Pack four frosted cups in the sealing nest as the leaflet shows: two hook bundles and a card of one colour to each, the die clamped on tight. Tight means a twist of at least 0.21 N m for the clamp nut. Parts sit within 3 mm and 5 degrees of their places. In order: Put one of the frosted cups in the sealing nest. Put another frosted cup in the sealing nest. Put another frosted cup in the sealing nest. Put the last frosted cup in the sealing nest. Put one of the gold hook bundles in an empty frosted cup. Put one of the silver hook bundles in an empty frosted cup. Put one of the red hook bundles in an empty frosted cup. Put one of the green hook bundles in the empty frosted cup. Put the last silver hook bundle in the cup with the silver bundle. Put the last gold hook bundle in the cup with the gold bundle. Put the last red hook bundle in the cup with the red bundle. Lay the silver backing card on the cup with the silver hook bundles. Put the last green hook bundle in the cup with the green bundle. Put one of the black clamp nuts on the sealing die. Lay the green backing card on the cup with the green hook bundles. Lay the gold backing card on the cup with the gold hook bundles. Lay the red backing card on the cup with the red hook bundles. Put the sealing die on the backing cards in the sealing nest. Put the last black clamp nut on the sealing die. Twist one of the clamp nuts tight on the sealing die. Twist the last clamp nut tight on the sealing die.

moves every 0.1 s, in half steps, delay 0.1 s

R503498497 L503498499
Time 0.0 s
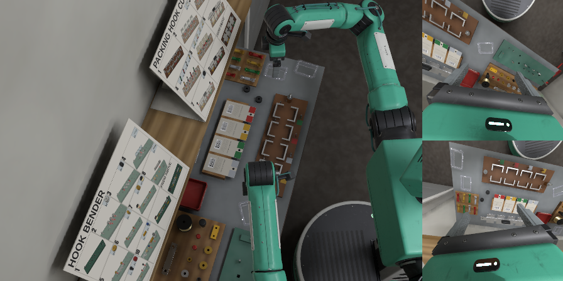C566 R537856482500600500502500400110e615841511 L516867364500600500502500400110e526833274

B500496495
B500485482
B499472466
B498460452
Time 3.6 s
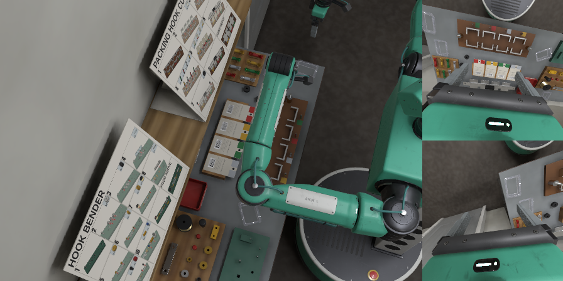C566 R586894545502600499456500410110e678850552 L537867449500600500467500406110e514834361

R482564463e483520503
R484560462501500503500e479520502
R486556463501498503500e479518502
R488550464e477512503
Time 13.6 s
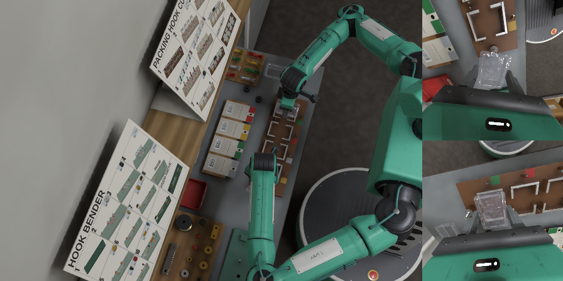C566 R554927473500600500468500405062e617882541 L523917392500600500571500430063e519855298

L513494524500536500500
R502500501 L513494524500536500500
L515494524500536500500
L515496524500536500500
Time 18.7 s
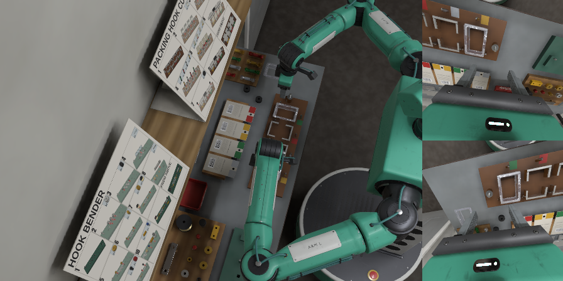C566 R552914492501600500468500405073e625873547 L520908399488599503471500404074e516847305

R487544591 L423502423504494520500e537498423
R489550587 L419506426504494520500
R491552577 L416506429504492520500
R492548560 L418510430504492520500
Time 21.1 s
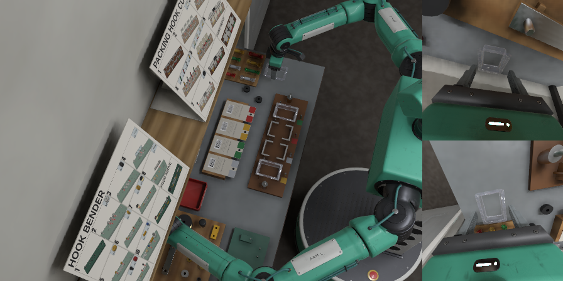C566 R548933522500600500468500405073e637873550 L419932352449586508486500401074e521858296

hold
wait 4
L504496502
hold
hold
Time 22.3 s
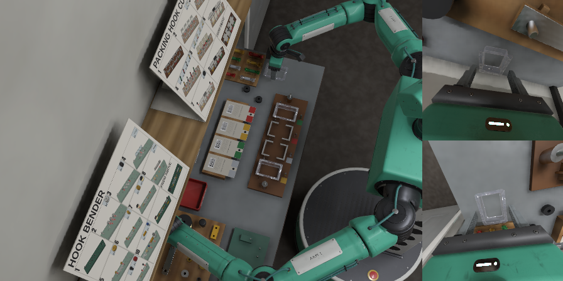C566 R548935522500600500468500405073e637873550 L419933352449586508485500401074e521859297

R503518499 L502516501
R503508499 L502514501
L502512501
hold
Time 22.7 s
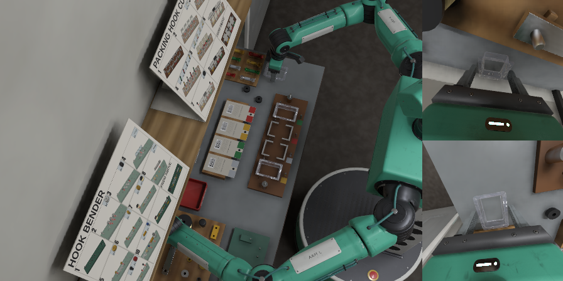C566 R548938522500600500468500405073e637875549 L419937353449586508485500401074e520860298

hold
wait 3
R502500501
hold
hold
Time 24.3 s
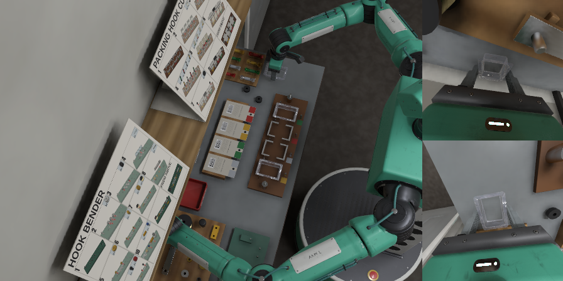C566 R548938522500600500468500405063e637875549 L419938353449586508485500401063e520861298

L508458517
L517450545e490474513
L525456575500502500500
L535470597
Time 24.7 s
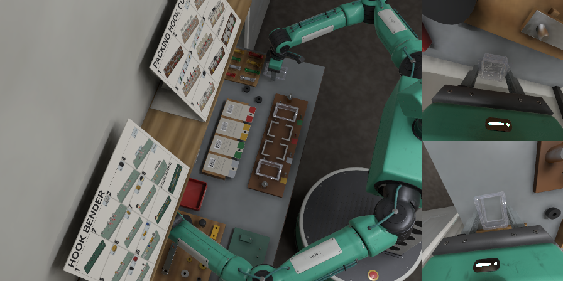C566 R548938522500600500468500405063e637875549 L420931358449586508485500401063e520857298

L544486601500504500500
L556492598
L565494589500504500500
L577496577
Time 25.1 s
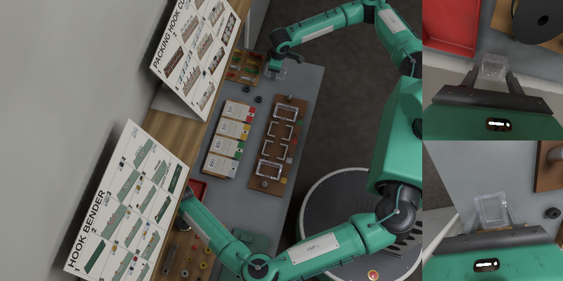C566 R548938522500600500468500405063e637875549 L429927379449586509482500402063e517855306

L587500564500504500500
L594498554500504500500
L599494547501504498500
L600488545501506498500
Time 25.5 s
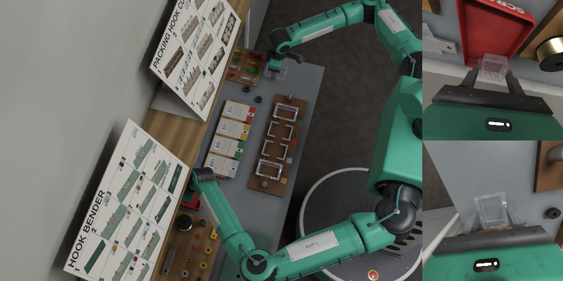C566 R548938522500600500468500405063e637875549 L448927394449585510480500402063e516856308

L599486543
L600482541500504500500
L600478541500506500500
L599476543
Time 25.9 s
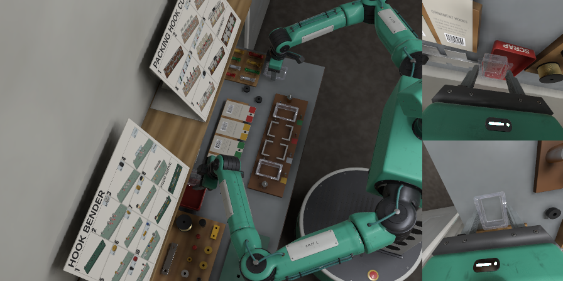C566 R548938522500600500468500405063e637875549 L469924404450585512476500403063e516855309

L597478542501504498500
L599478543501504498500
L602478542500504500500
L605480544498506499500
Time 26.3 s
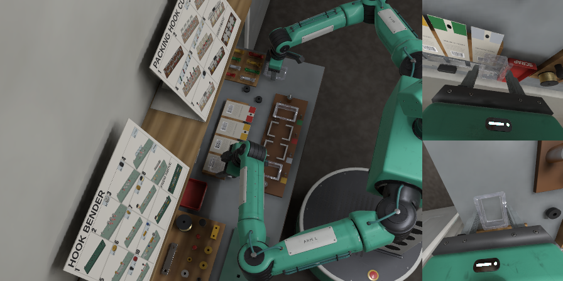C566 R548938523500600500468500405063e637875549 L488920413450586514473501404063e514855315

L606484542e489498563
L606488542500504500500
L604492541
L603502540500504500500
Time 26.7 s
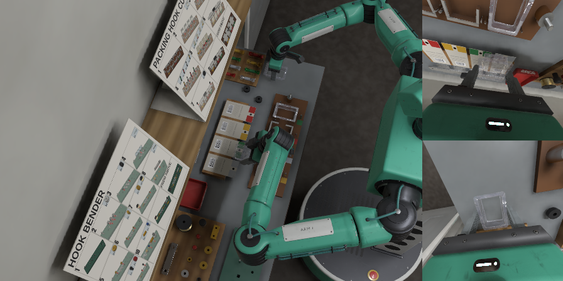C566 R548938523500600500468500405063e637874549 L514915424451586516470500405063e512856328

L597512538
L585530530501502498500
L567546522
L539546511500502500500
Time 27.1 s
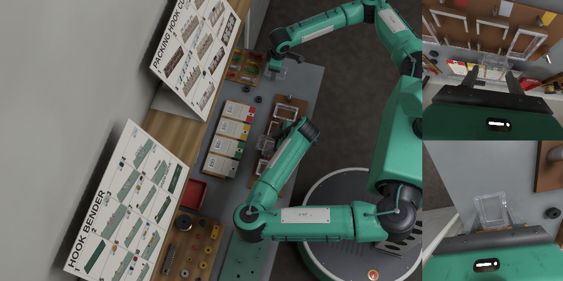C566 R548938523500600500468500405063e637874549 L535919432451586517468500405063e512861345

L514538502
L503522497
L502510496
hold
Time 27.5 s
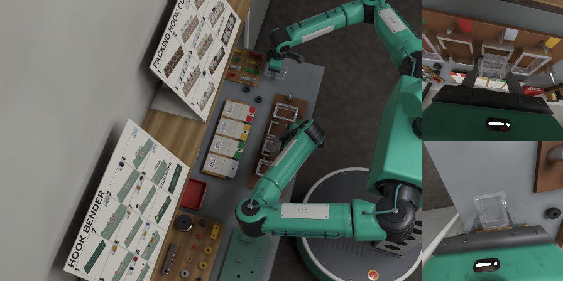C566 R548938523500600500468500405063e637874549 L540927434451586517467500405063e514867349

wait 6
L502498496
hold
hold
hold
L500504496
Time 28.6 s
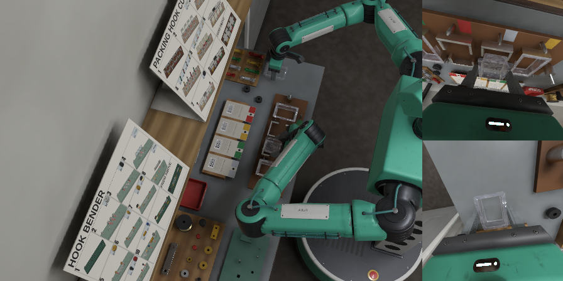C566 R548938523500600500468500405063e637874549 L540927434451586517467500406063e514867349

L500508496
L500514496
L499518497
L501520498
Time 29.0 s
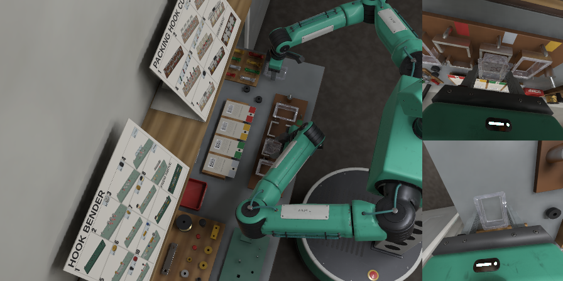C566 R548938523500600500468500405063e637874549 L540930433451586517467500406063e514868349

L501518498
L501514498
L501512498
hold
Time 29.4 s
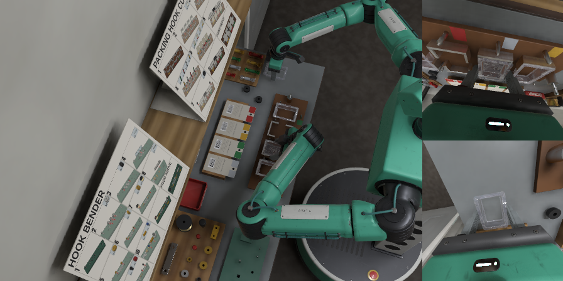C566 R548938523500600500468500405063e637874549 L539934433451586517467500406063e515870349

hold
hold
L503498497502500501511
hold
hold
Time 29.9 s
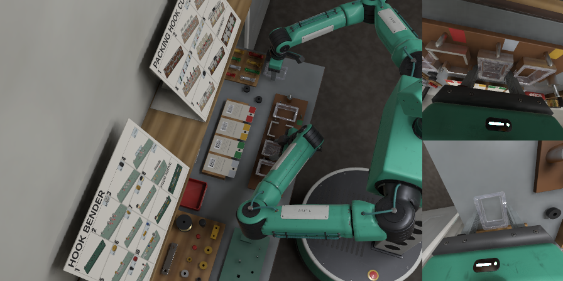C566 R548938523500600500468500405063e637874549 L539934433451585517467500406066e515870349

hold
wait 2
R502480495 L501478498
R501460487 L499454497
R501444468 L492430488498500495500
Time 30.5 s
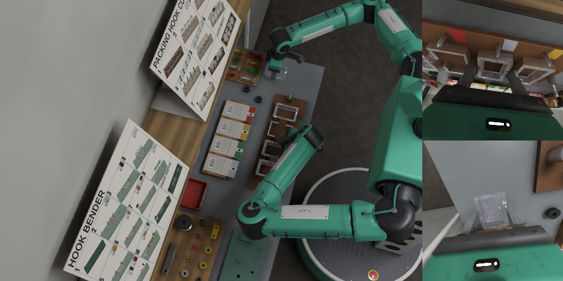C566 R548937522500600500468500405063e637874549 L540933433451585517467500406074e515870349

R501436445 L482418472496500489500e484452458
R500440423 L462424448495500487500e486454424
R499454410 L445444429494500484500
R498464403 L438460419493500481500
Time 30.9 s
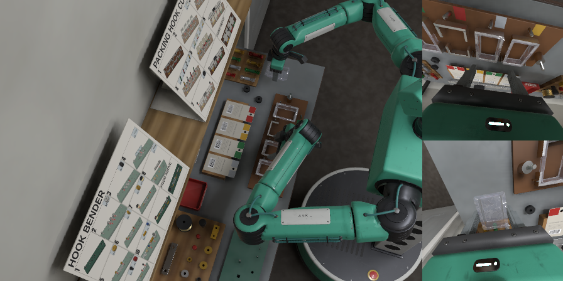C566 R548925512500600500468500405063e633872549 L535917427457589515467500406074e512860339

R500474403e447512482 L439474417494500480500
R501480402e442514478 L439484417492500479500
R500484399e436520471 L437488416490498478500
R499492396e431524464 L435492416490498478500
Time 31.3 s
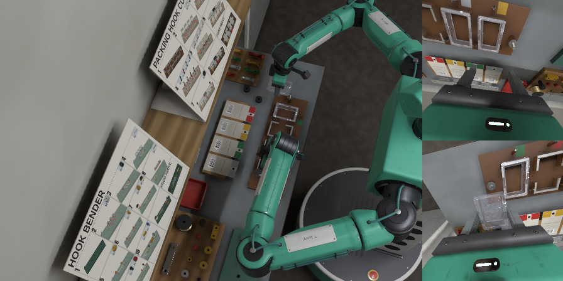C566 R548919491500600500468500405063e622875546 L521911410471595511467501406074e514853314

R496500397 L433498415493500477500
R496508397 L436502414492500479500
R498516398e433518454 L440502414493500481500
R501528415e444504464 L440502415494498484500
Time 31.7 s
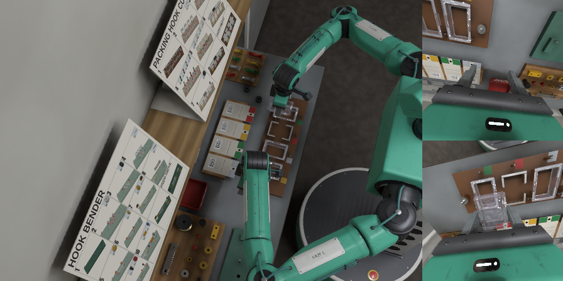C566 R547919468500600500468500405063e607881537 L507911391488599505467500406074e520850296

R502534437e462508472 L440504420493498486500
R503532464 L450504436494500489500
R503526488 L466500454496500494500
R503516499 L482498476
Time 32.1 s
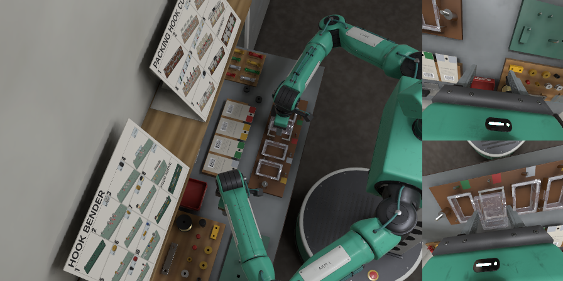C566 R547925454500600501468501405063e599883530 L495912375498600501468500405074e525849286

R502508501 L496498494500500500500
R502502501
hold
hold
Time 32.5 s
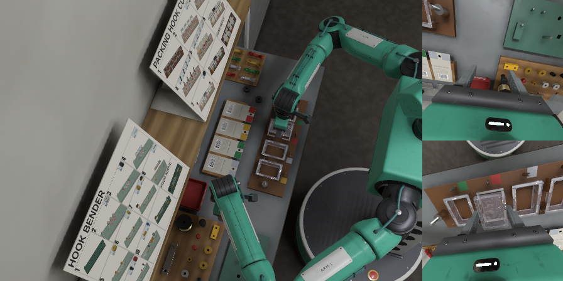C566 R547928453500600500468500405063e599884530 L492912371500600500468501405074e526849284

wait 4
L503498503
hold
L503498503
hold
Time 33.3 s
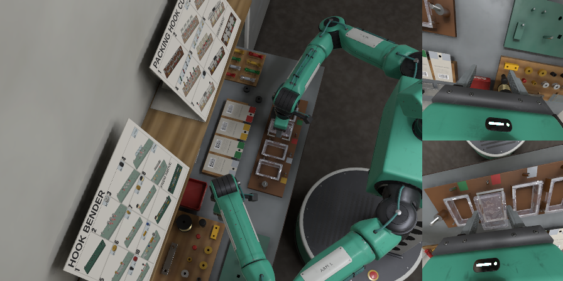C566 R547928454500600500468500405063e599884530 L492912371500600500468500405074e526849284

hold
R503510499
R503520499
R503522499
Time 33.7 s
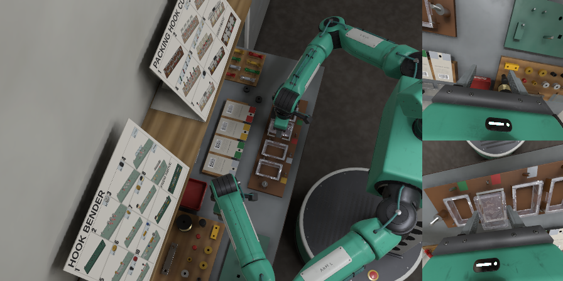C566 R547929453500600500468500405063e599885530 L492912371500600500468500405074e526849285

R501520498
R501518498
R503514499
hold
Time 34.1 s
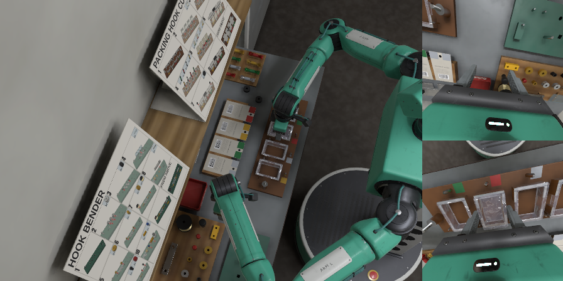C566 R547934453500600500468500405063e600887529 L492912371500600500468500405074e526849285

R502502501
hold
R502498501
hold
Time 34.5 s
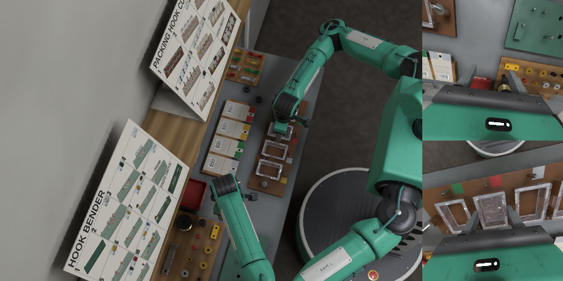C566 R547935453500600500468500405063e601887529 L492912371500600500468500405074e526849285

hold
R502498501500500500511
hold
hold
hold
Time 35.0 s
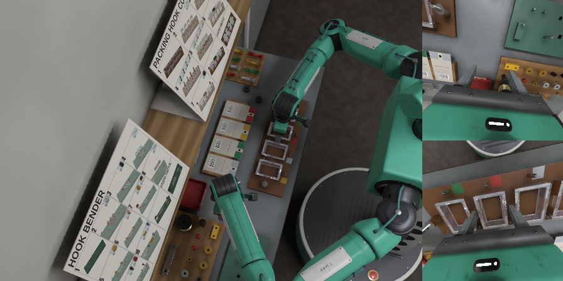C566 R547935453500600500468500405074e601887529 L492912371500600500468500405074e526849285

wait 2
R504480500
R502458505500498500500
R496442524500488500500
R488438545500478500500
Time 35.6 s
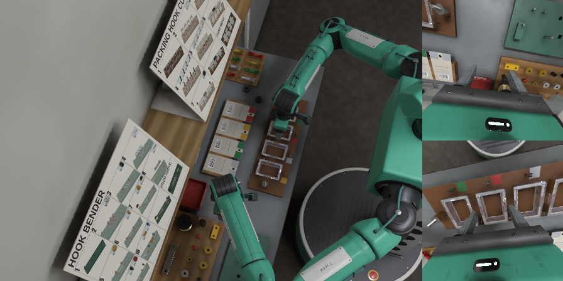C566 R547929454500600500469500405074e600886529 L492912371500600500468500405074e526849285

R486454564500470500500
R486474575500464500500
R483486576500464500500
R483490571500464500500
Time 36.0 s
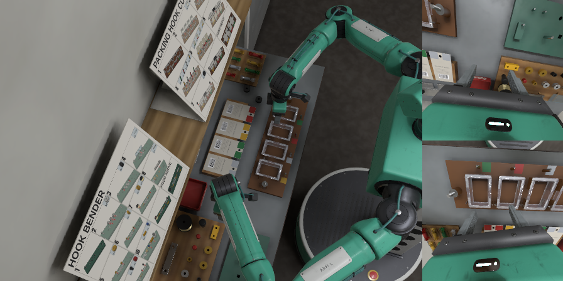C566 R544921466500600500490500401074e604877536 L492912371500600500468500405074e526849285

R485494566500464500500
R486496564500464500500
R485500561502464501500e519476517
R486502560502464501500
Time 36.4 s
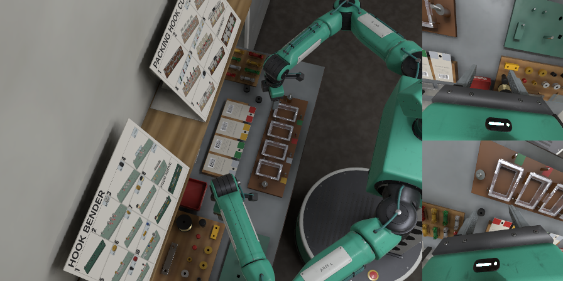C566 R540920481500600500517500401074e610872542 L492912371500600500468500405074e526849285

R487502558500464500500
R487502558500464500500
R487502558502464501500
R487502558502464501500
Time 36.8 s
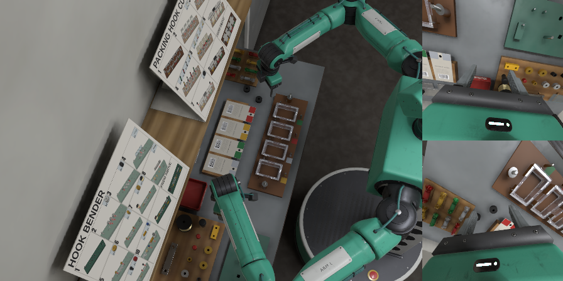C566 R536921496500600500547500411074e615868545 L492912371500600500468500405074e526849285

R485504557500464500500
R484508559500464500500
R485510561500462500500
R486510564500462500500
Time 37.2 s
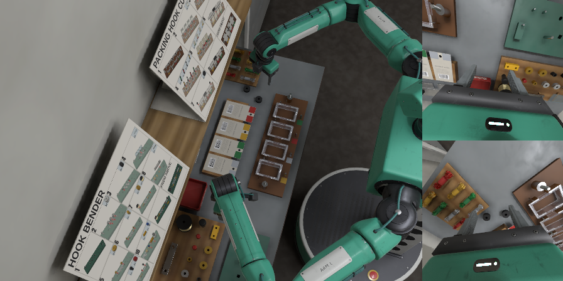C566 R532922509501600500569500428074e617867546 L492912371500600500468500405074e526849285

R484512570501464503500
R482516573501466503500
R482520573502468501500
R483524567502472501500
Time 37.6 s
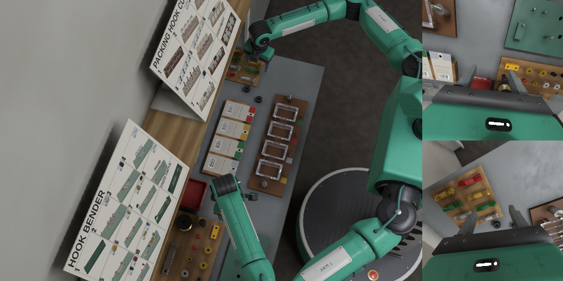C566 R528926525500600500586500449074e619866547 L492912371500600500468500405074e526849285

R488522550500480500500
R496518529500490500500
R500510511502496501500
R502506501
